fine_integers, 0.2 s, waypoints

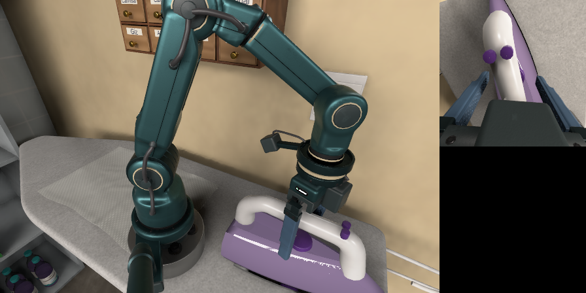R 222 -108 969, 0 0 -100, -90 -44 0, 80. Camera 23 -314 1307, 22 81 -54, 97 -26 0
22234,-10822,96905,-26598,16647,33,7987

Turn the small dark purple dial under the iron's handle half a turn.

22235,-10820,97205,-26606,16676,21,7987
